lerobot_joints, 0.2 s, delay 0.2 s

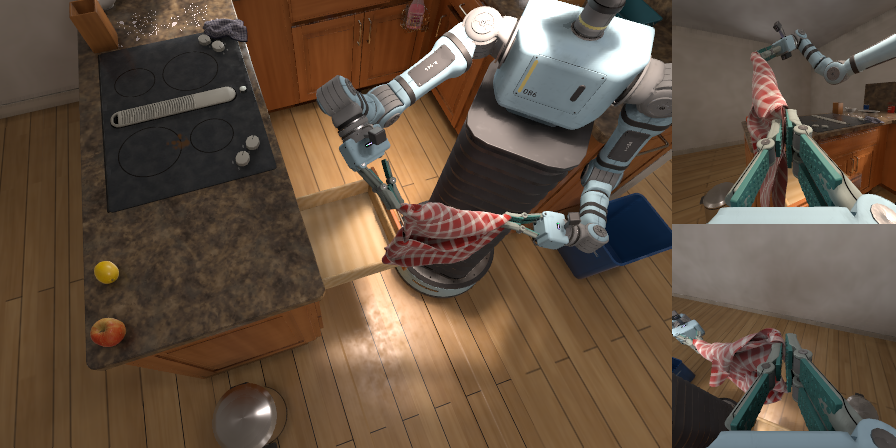R joints 63 30 76 79 -103 141, 541 -222 1328, 40 77 -50, 88 -47 0, 3. L joints -4 9 107 105 -66 100, 364 37 1148, 33 -93 18, -94 -34 0, 3. Torso joints 503. Camera 923 -159 1970, -39 -20 -90, -45 89 0
{"right_j1.pos": 62.5, "right_j2.pos": 29.7, "right_j3.pos": 76.1, "right_j4.pos": 78.8, "right_j5.pos": -102.6, "right_j6.pos": 141.0, "right_grip.pos": 3, "left_j1.pos": -3.8, "left_j2.pos": 8.9, "left_j3.pos": 107.2, "left_j4.pos": 104.6, "left_j5.pos": -65.9, "left_j6.pos": 99.9, "left_grip.pos": 3, "t1.pos": 502.6}

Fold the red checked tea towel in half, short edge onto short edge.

{"right_j1.pos": 60.6, "right_j2.pos": 30.3, "right_j3.pos": 78.5, "right_j4.pos": 79.2, "right_j5.pos": -101.0, "right_j6.pos": 142.1, "right_grip.pos": 5, "left_j1.pos": -3.8, "left_j2.pos": 9.1, "left_j3.pos": 107.4, "left_j4.pos": 104.6, "left_j5.pos": -65.9, "left_j6.pos": 100.0, "left_grip.pos": 0, "t1.pos": 502.7}
